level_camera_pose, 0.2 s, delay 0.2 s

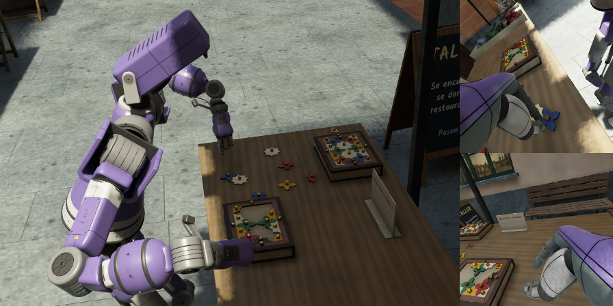R -59 923 1070, -2 71 71, 100 0 2, 15, tips 15 26 124, 15 68 125, 6 44 74, -10 40 66. L -118 1042 1763, 0 100 0, -22 -1 97, 0, tips 15 -39 124, 17 -53 126, 6 -44 74, -10 -40 66. Base. Camera 1135, -4 51 86, 100 9 0
R485731517498571571600500502015t500500500i500500500m500500500r500500500 L470760691500600500478499597000t500500500i500500500m500500500r500500500 B500500500

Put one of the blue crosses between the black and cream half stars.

R485731517498570571600500502014 L471761689500600501479499598009t500511500i498484501
